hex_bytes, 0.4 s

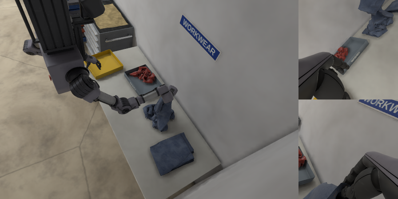R 355 1194 921, 15 94 31, 41 -35 84, 0, tips 14 37 125, 21 50 125, 5 51 126, -11 47 122, -28 48 109. L -312 1292 1194, 0 100 0, -97 0 -25, 96, tips 15 12 123, 26 -105 124, 5 -106 125, -16 -106 122, -40 -102 103. Base. Camera 2415, 13 81 57, 99 -16 0

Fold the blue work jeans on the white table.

8208636037007F2822FF4800800800800800800800800800800800800800800800800800800800800800000800800800800800800800800800800800800800800800800800800
